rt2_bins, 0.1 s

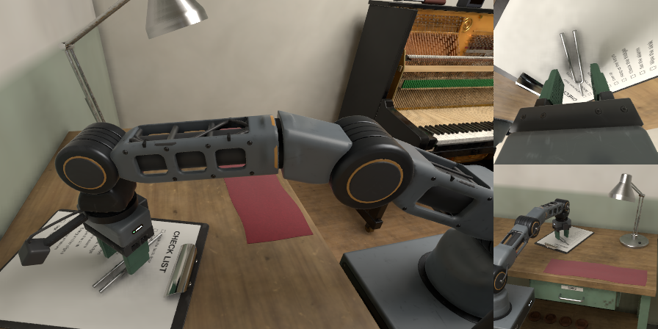R 203 617 33, 0 0 -100, 71 70 0, 46. Camera -117 518 412, 80 -24 -55, -25 -97 6

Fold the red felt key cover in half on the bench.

0 129 126 132 128 128 126 129
